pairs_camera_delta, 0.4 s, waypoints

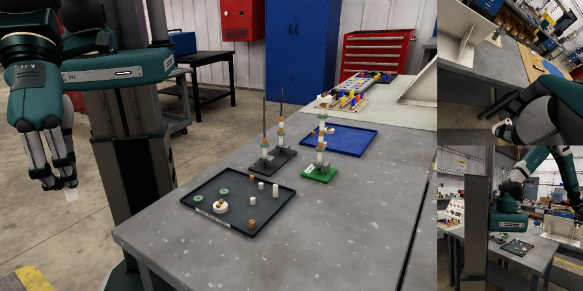R -188 37 347, 8 91 41, 26 37 -89, 6, tips 16 35 124, 21 56 125, 4 55 125. Base. Camera 473, -8 -91 -42

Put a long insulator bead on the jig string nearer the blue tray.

position x=+81 y=-56 z=+111 rotation rx=-0.6 ry=-12.7 rz=-6.0 grip=-6 thumb thumb_x=+0 thumb_y=+6 thumb_z=-2 index index_x=+0 index_y=-4 index_z=-1 middle middle_x=+0 middle_y=-2 middle_z=-1 | base forward=+0 left=+0 turn_left=+0.0
